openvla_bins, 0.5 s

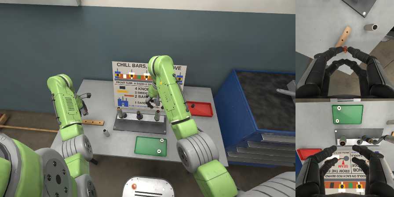R 50 28 707, 1 57 82, -100 -6 5, 38, tips 18 -27 147, 18 27 147, -18 27 146, -18 -27 146. L -383 82 803, 0 58 82, 41 74 -53, 9, tips 19 14 146, 18 -11 147, -18 -6 145, -18 6 145. Base. Head 5 55. Camera 1643, 0 -57 -82

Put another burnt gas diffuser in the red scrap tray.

72 125 139 127 128 128 75 128 128 128 128 128 128 128 128 128 128 128 128 120 159 174 128 128 128 0 128 128 128 128 128 128 128 128 128 128 128 128 128 128 128 128 128
